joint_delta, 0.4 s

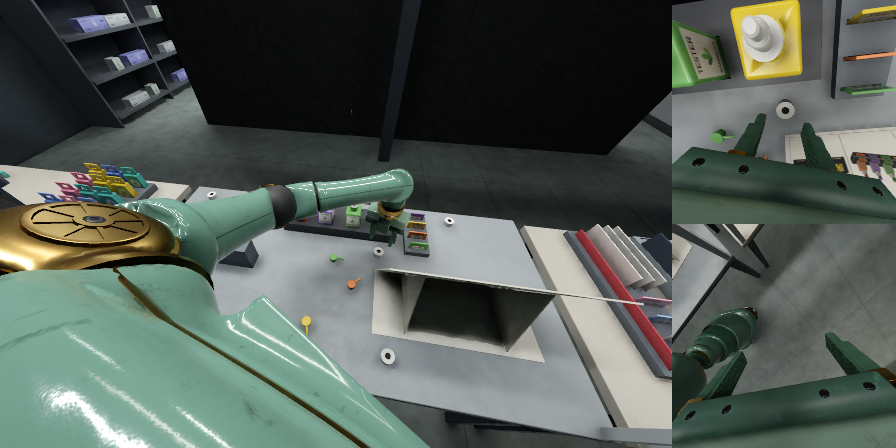R joints 109 13 67 106 23 131 8, 200 -584 439, 0 0 -100, 0 -100 0, 110. L joints 55 27 -59 74 90 -111 84, 523 209 84, -1 2 -100, 19 -98 -2, 50. Torso joints 401. Base. Head 39 49. Camera 106 49 635, 51 42 -75, 63 -77 0

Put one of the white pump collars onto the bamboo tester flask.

L490498502493483520512500 B500500500 E500500
